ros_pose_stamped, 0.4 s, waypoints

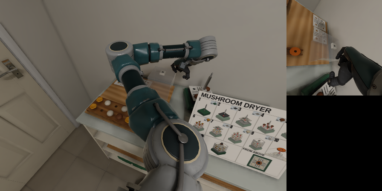R 86 -646 244, -14 -20 -97, 82 -57 0, 29, tips 16 16 107, 16 78 107, 6 44 74, -10 40 66, -21 39 59. Base. Head -68 45. Camera 82 -81 612, 26 -65 -71, -93 -37 0
pose: {position: {x: 0.0864, y: -0.6459, z: 0.2437}, orientation: {x: 0.878, y: 0.462, z: -0.108, w: 0.056}}
gripper: {position: 0.0295}
thumb: {thumb_x: 0.0161, thumb_y: 0.0163, thumb_z: 0.1068}
index: {index_x: 0.0159, index_y: 0.0779, index_z: 0.1072}
middle: {middle_x: 0.0062, middle_y: 0.0437, middle_z: 0.0738}
ring: {ring_x: -0.0100, ring_y: 0.0404, ring_z: 0.0655}
little: {little_x: -0.0214, little_y: 0.0385, little_z: 0.0595}
base: {forward: 0.0000, left: 0.0000, turn_left: 0.000}
head: {pan: -1.186, tilt: 0.785}

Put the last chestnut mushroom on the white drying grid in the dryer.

pose: {position: {x: 0.2026, y: -0.5621, z: 0.1855}, orientation: {x: 0.799, y: 0.589, z: -0.095, w: 0.071}}
gripper: {position: 0.0294}
thumb: {thumb_x: 0.0159, thumb_y: 0.0166, thumb_z: 0.1067}
index: {index_x: 0.0161, index_y: 0.0771, index_z: 0.1076}
middle: {middle_x: 0.0062, middle_y: 0.0435, middle_z: 0.0736}
ring: {ring_x: -0.0101, ring_y: 0.0403, ring_z: 0.0654}
little: {little_x: -0.0212, little_y: 0.0386, little_z: 0.0595}
base: {forward: -0.0002, left: 0.0000, turn_left: 0.000}
